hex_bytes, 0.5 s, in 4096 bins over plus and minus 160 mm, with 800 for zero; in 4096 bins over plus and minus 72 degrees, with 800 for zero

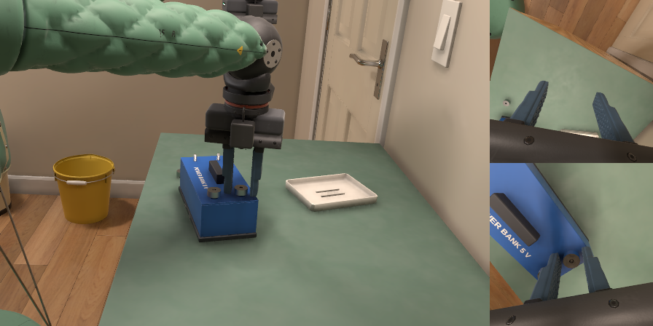R 17 333 728, 0 100 0, 99 0 -12, 29. L 17 213 1151, -1 100 0, 96 1 28, 60. Camera 416, 3 38 93, 100 -7 0

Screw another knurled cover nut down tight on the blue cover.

7F77FB80280B80B1A1BD1800800800800800800740
